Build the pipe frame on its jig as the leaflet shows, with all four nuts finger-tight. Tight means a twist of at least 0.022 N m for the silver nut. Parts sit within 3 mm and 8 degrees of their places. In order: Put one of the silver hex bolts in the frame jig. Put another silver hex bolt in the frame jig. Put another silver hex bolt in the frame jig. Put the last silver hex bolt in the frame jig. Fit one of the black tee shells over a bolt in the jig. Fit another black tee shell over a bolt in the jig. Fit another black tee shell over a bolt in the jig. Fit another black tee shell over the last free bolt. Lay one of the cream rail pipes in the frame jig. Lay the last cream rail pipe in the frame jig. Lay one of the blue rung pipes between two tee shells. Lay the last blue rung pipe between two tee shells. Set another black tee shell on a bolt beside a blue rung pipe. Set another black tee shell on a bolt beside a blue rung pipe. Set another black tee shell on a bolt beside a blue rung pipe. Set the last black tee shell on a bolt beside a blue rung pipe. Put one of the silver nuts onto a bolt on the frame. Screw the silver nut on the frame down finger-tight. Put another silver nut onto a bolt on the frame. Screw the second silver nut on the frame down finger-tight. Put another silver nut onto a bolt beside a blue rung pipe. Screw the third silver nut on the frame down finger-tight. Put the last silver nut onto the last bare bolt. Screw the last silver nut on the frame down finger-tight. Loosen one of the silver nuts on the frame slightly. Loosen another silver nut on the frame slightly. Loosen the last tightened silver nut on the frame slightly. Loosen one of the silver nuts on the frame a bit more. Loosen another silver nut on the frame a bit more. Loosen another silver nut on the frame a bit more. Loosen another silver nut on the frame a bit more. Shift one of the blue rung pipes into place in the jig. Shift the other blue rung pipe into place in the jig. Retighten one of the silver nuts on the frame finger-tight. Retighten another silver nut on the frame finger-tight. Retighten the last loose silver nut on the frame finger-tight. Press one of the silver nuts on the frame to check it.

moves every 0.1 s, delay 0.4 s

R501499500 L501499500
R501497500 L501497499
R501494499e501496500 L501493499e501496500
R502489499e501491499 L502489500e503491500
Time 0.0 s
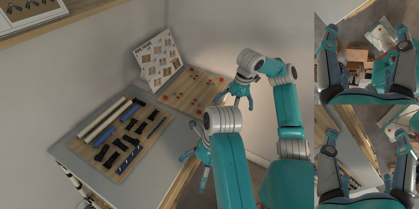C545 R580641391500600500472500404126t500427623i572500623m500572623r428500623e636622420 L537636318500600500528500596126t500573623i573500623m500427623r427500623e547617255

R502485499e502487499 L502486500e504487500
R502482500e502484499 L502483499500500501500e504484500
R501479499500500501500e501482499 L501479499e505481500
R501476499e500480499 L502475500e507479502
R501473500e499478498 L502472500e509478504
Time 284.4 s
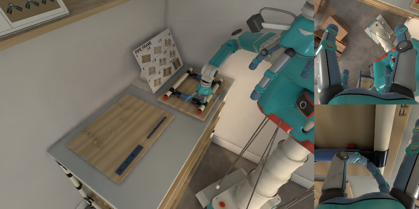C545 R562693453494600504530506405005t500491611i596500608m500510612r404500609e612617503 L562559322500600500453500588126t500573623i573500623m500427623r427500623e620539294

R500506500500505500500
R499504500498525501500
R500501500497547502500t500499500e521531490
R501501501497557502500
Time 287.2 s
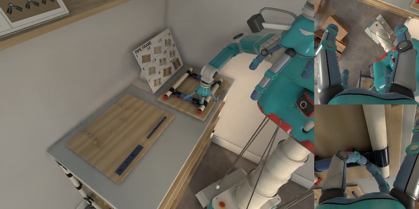C545 R562694453494600503475502403004t500490611i596500608m500508609r404500609e619629499 L562559322500600500453500588126t500573623i573500623m500427623r427500623e620539294

R501500500497555502500m500503503e516534471
R501496500498535501500
R501493501500509500500m500504504
R500493501501478499500m500503502
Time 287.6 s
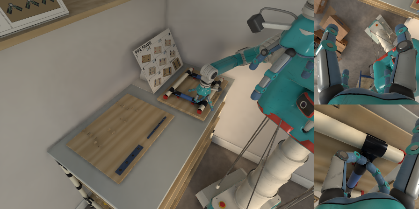C545 R562694453494600504409496459004t500490611i596500608m500508610r404500609e627644489 L562559322500600500453500588126t500573623i573500623m500427623r427500623e620539294

R500495500503454498500m500500499
R501497500503444498500m500498498
R501498500503443498500
R500499500503443498500e483467520
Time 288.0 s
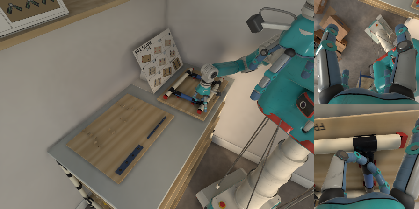C545 R562693453494600504404496472007t500491611i596500608m500511613r404500609e628646487 L562559322500600500453500588126t500573623i573500623m500427623r427500623e620539294

R500499500503442498500
R501499501503442498500
R501499500503446498500e482470511
R500503500502467498500
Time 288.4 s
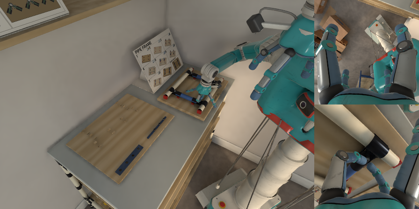C545 R562692453494600504459501409006t500491611i596500608m500510611r404500609e620631498 L562559322500600500453500588126t500573623i573500623m500427623r427500623e620539294

R500506500500493499500
R500504500498523501500
R500501501498547502500m500501501
R500500501497557502500m500502502e523536485
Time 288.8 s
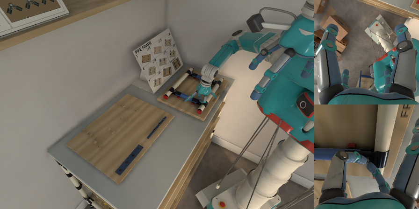C545 R562693453494600504530505405005t500491611i596500608m500509611r404500609e613620502 L562559322500600500453500588126t500573623i573500623m500427623r427500623e620539294

R500500501497559503500
R501500500497560502500m500503503
R501500500497560502500
R500500500497560502500m500503503e518537471
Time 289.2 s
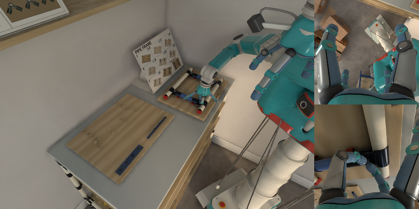C545 R562694453494600503475502403004t500491611i596500608m500508609r404500609e619630499 L562559322500600500453500588126t500573623i573500623m500427623r427500623e620539294

R500500500497556502500
R501496500498535502500m500504504
R501492500500509501500
R500493501501478499500
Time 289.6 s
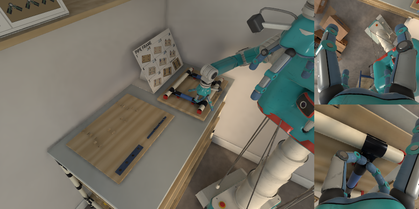C545 R562694453494600504409496459004t500491611i596500608m500508610r404500609e627645488 L562559322500600500453500588126t500573623i573500623m500427623r427500623e620539294

R500495501503454498500m500499499
R501497500504444498500m500498498
R501498500503442497500e484468524
R500499500503443497500
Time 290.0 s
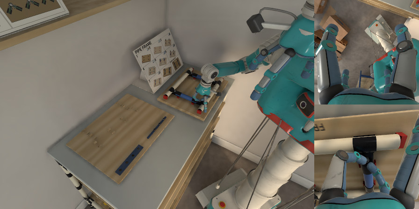C545 R562692453494600504404495472007t500491611i596500608m500511613r404500609e628647487 L562559322500600500453500588126t500573623i573500623m500427623r427500623e620539294

R500499500503443498500
R500499500503442498500
R501499500503446498500
R501499501502467499500
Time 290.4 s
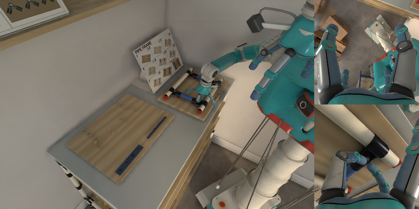C545 R562692453494600504459501409006t500491611i596500608m500510612r404500609e621632497 L562559322500600500453500588126t500573623i573500623m500427623r427500623e620539295

R500498500500488499500
R500498500e502503499
Re503504499
hold
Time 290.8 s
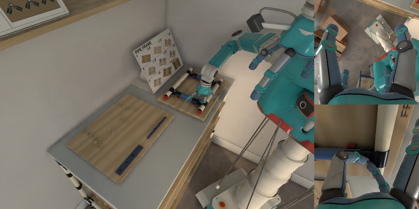C545 R562693453494600504530506405006t500491611i596500608m500510611r404500609e613619503 L562559322500600500453500588126t500573623i573500623m500427623r427500623e620539295

R500499500
R501503500
R501506500500505501500
R501504501499525502500
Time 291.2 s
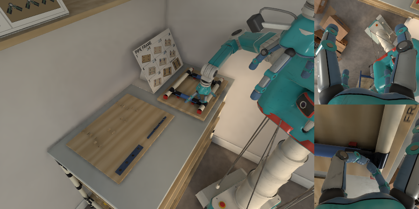C545 R562693453495600504532505405006t500491611i596500608m500510611r404500609e613620502 L562559322500600500453500588126t500573623i573500623m500427623r427500623e620539294

R501501501497546502500
R500501501496557502500
R500501501497559502500e521537480
R501501500497559502500m500502502
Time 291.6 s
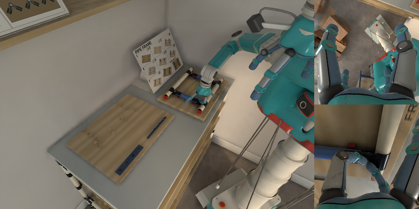C545 R562694453494600504516505401004t500491610i596500608m500508610r404500609e615623501 L562559322500600500453500588126t500573623i573500623m500427623r427500623e620539295

R501501500497559502500t500498502
R500500500496559502500
R500500500497555502500m500503503
R500497500498534501500t500498503
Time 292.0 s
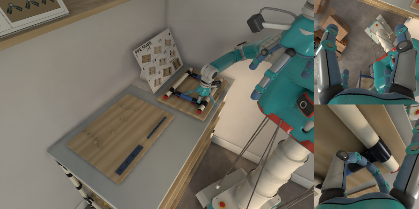C545 R562694454494600504435499424003t500492610i596500608m500508610r404500609e625638494 L562559322500600500453500588126t500573623i573500623m500427623r427500623e620539294

R500493500500509500500t500498503
R500493501502478499500t500498502e495489511
R501496501503454498500t500500499m500499499e491476523
R501498501503444498500e487468528
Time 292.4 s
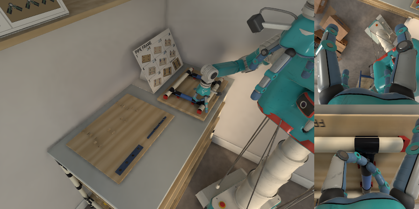C545 R562694453494600503401495486005t500491611i596500608m500509611r404500609e630650484 L562559322500600500453500588126t500573623i573500623m500427623r427500623e620539294

R500498500503442498500t500501499
R500498500503441498500
R500498500503442498500
R501499500503442498500e481466515
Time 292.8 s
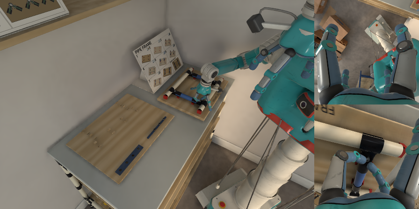C545 R562693454494600504424498436007t500490612i596500608m500510612r404500609e626641492 L562559322500600500453500588126t500573623i573500623m500427623r427500623e620539294

R501500500503446498500
R501503500502467498500
R500506500500493499500
R500504500499523501500e511520493
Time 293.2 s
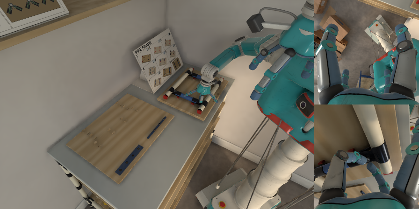C545 R562692453494600504502504400006t500490611i596500608m500510612r404500609e617625501 L562559322500600500453500588126t500573623i573500623m500427623r427500623e620539295

R500501501498547502500e521532488
R500500501497557503500
R500500501496559503500m500502502
R500500500496560502500
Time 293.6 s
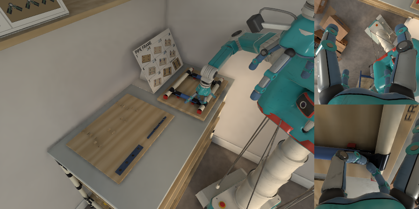C545 R562694453494600504517505402004t500491611i596500608m500508610r404500609e615624501 L562559322500600500453500588126t500573623i573500623m500427623r427500623e620539294

R501500500497560502500m500503503e518538473
R500500501497560502500
R501500501497556502500
R501496501498535501500m500504504
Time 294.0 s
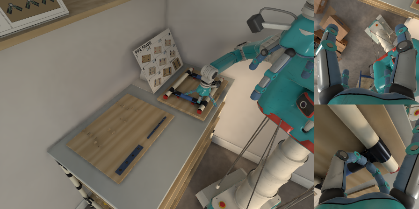C545 R562694453494600503436499423004t500490611i596500608m500508610r404500609e625638494 L562559322500600500453500588126t500573623i573500623m500427623r427500623e620539294

R500492501500509500500e497496503
R500493500502481499500m500502502e490477522
R501496500503458498500m500499499
R501497500503447498500m500498498
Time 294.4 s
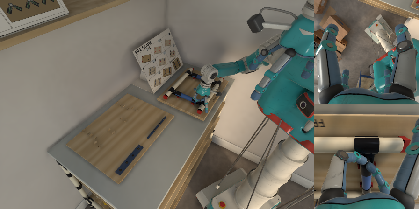C545 R562694454494600503401494486005t500490611i596500608m500509611r404500609e630651483 L562559322500600500453500588126t500573623i573500623m500427623r427500623e620539295

R500498500503444498500
R501498500503443497500
R500498500503443497500e482467518
R500499500503442498500
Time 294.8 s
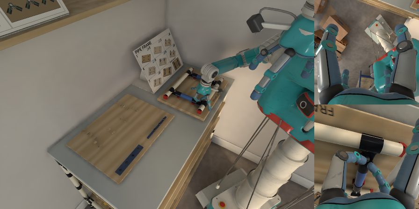C545 R562692453494600504421498438007t500490611i596500608m500510612r404500609e624638493 L562559322500600500453500588126t500573623i573500623m500427623r427500623e620539294

R500500500503443498500
R501503501502462498500
R501506500
R500504500498517501500e510517495
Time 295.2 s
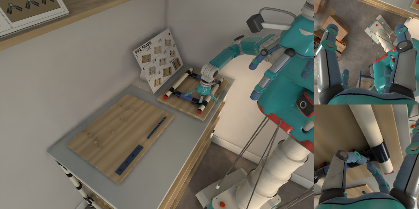C545 R562692453494600504498504400006t500490611i596500608m500510611r404500609e615623501 L562559322500600500453500588126t500573623i573500623m500427623r427500623e620539294

R500501500497544502500e521530491
R500501501497557502500
R500501501497559502500m500502502
R500500500497559502500m500503503e522538479
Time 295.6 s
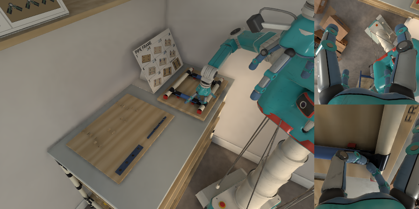C545 R562694453494600504521505402004t500491611i596500608m500508610r404500609e613621502 L562559322500600500453500588126t500573623i573500623m500427623r427500623e620539294

R500500500497560502500
R500500501497560503500m500504504
R500500501497558503500
R501497501498540501500
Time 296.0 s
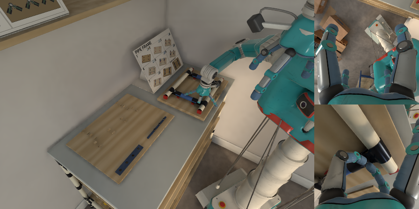C545 R562695453494600504449500414004t500491611i596500608m500508609r404500609e620631498 L562559322500600500453500588126t500573623i573500623m500427623r427500623e620539295

R501493501499515500500m500504504
R500493500501484499500m500504504
R500495500503458498500m500501500
R501497500503445498500m500498498
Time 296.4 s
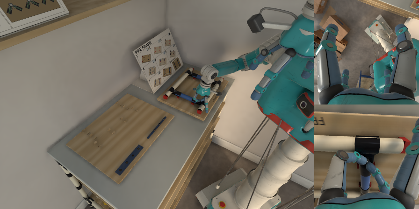C545 R562694453494600504401495485005t500491611i596500608m500509611r404500609e629648486 L562559322500600500453500588126t500573623i573500623m500427623r427500623e620539294

R501498500503442498500e486468523
R501498500503442498500
R500498500503443498500
R500499501503442498500
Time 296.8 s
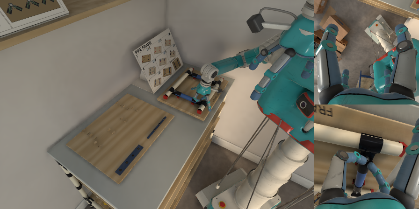C545 R562693453494600504421498439007t500490611i596500608m500511613r404500609e624639493 L562559322500600500453500588126t500573623i573500623m500427623r427500623e620539294

R500499501503444498500e480468511
R501499500502462498500
R501498500501485499500
hold
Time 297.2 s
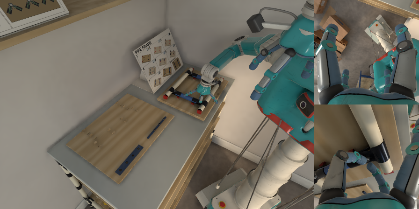C545 R562693453494600504498503400006t500490611i596500608m500510612r404500609e616624501 L562559322500600500453500588126t500573623i573500623m500427623r427500623e620539294

R500498500
R500499500
R500502500
R500506499500502501500
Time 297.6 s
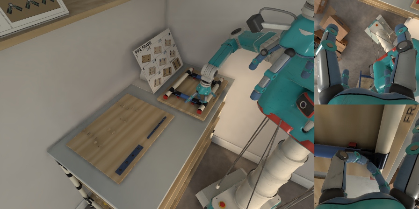C545 R562693454494600504532505405006t500490611i596500608m500510612r404500609e612618503 L562559322500600500453500588126t500573623i573500623m500427623r427500623e620539294

R500505499499520501500
R501501500497543502500
R501501501496555502500e523534486
R500501501497559502500m500502502
R500500500497559502500
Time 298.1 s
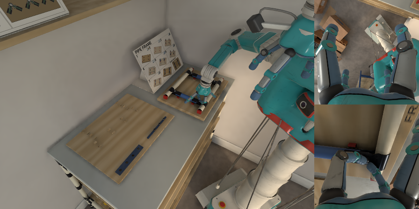C545 R562694453494600504527505404004t500491611i596500608m500508610r404500609e614622502 L562559322500600500453500588126t500573623i573500623m500427623r427500623e620539294

R500500500497559502500m500503503e520537475
R500500501496559502500
R501500501497558502500
R501497500498539501500t500501500m500504503
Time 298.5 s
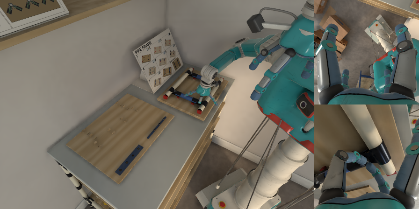C545 R562694453494600504448500415004t500490611i596500608m500508610r404500609e623636495 L562559322500600500453500588126t500573623i573500623m500427623r427500623e620539294

R500493500m500504504
R500493501501484500500
R500495501503457499500m500499500
R501497500504445498500t500499500m500498498
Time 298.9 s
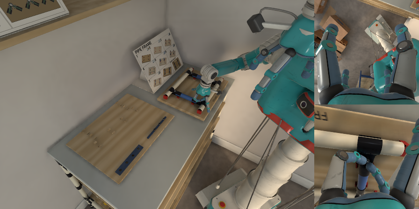C545 R562694453494600503402495482004t500490611i596500608m500508610r404500609e629649485 L562559322500600500453500588126t500573623i573500623m500427623r427500623e620539294

R501498500504442497500e484468524
R500498500503442497500
R500498500503442498500
R501499500503442498500
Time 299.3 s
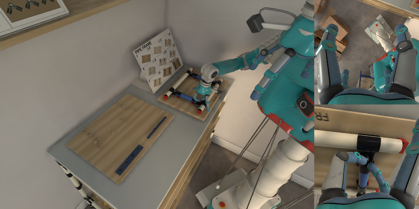C545 R562693453494600504415497448006t500491611i596500608m500511613r404500609e625640492 L562559322500600500453500588126t500573623i573500623m500427623r427500623e620539294

R501500500503444498500e481468513
R500503501502463498500
R500506500
R500504500499517501500
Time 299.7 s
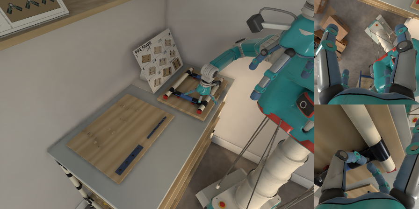C545 R562693453494600504487503401006t500490611i596500608m500510611r404500609e616624501 L562559322500600500453500588126t500573623i573500623m500427623r427500623e620539294

R501501500497544502500
R501501500496556502500e524536485
R500501501497559502500m500502502
R500500501497560502500m500502503
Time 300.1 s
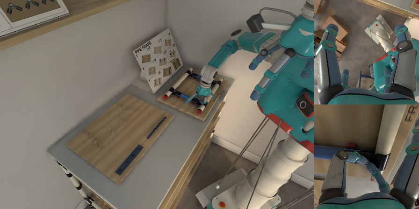C545 R562694453494600504528505404004t500491611i596500608m500508610r404500609e614622502 L562559322500600500453500588126t500573623i573500623m500427623r427500623e620539294

R501500501497560502500t500501500m500503503e520537475
R500501500497560503500
R501500501497558502500m500503503
R501497501498540501500m500504504
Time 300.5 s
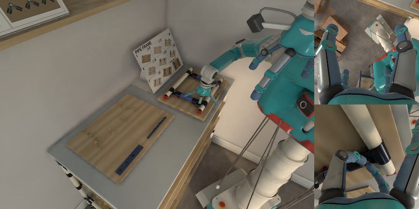C545 R562695453494600504449500414004t500490611i596500608m500508609r404500609e623637495 L562559322500600500453500588126t500573623i573500623m500427623r427500623e620539294

R501493500
R500493500501484500500
R500495501502457499500m500500499
R500497501503445498500m500498498
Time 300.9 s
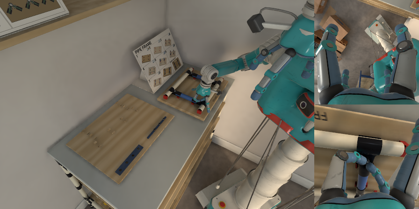C545 R562695453494600503402495481004t500491611i596500608m500508610r404500609e630649484 L562559322500600500453500588126t500573623i573500623m500427623r427500623e620539295

R500498500504443497500e483468524
R501499500504442498500
R501498500503442498500
R501498500503442497500e480467516
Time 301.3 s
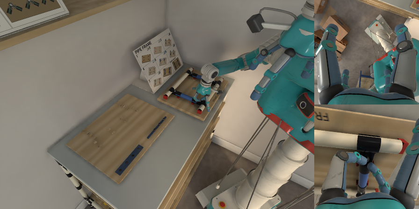C545 R562693453494600504415496448006t500491611i596500608m500511612r404500609e625640492 L562559322500600500453500588126t500573623i573500623m500427623r427500623e620539295

R500500500503444498500
R500503500502462499500
R501506500501487499500
R500504500499517501500
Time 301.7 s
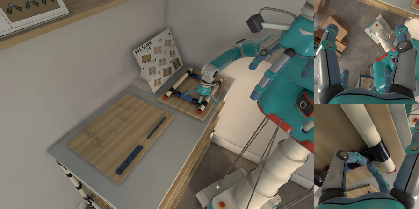C545 R562693453494600504487503401005t500491611i596500608m500510611r404500609e617625500 L562559322500600500453500588126t500573623i573500623m500427623r427500623e620539294

R501501500497543502500t500499501
R501501500496557502500e524536484
R500501500496560502500
R500501500497559502500t500498502
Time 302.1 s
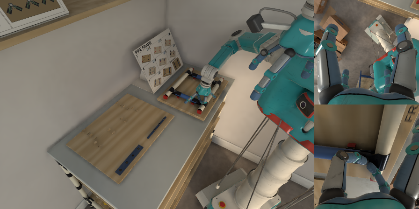C545 R562695453494600504527506404005t500492610i596500608m500510611r404500609e614623501 L562559322500600500453500588126t500573623i573500623m500427623r427500623e620539294

R500501500497559502500t500498503m500499500e519537474
R500500500496560502500
R500500501497559502500
R500498501498540502500
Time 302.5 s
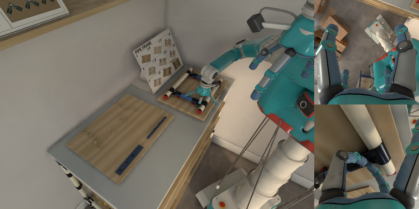C545 R562695453494600503448500414005t500492609i596500608m500510611r404500609e624637494 L562559322500600500453500588126t500573623i573500623m500427623r427500623e620539294

R500494501t500498504
R500493501501484499500t500497503
R500495500503457498500t500499501
R500497500504445498500t500501499e487470527
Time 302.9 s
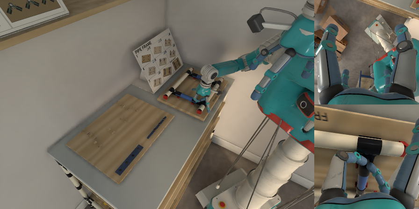C545 R562694453494600503402495481004t500492610i596500608m500509611r404500609e630650483 L562559322500600500453500588126t500573623i573500623m500427623r427500623e620539294

R501498500503443498500t500502498
R501498500503442498500t500501498
R501499500503442497500
R500499500503442497500e480467517
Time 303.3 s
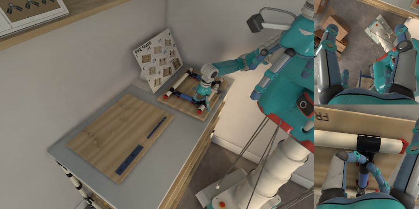C545 R562693453494600504415497448007t500489613i596500608m500509611r404500609e626641491 L562559322500600500453500588126t500573623i573500623m500427623r427500623e620539294

R500499501503444498500
R500499500502462499500
R501498500501486499500
R500498500500497500500
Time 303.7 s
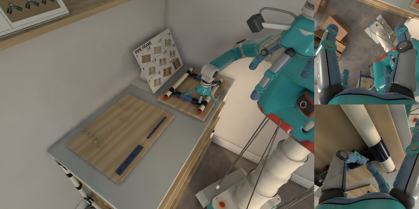C545 R562693453494600504487503401005t500490611i596500608m500509611r404500609e617626500 L562559322500600500453500588126t500573623i573500623m500427623r427500623e620539294

hold
hold
R501502501
R501506501500505500500
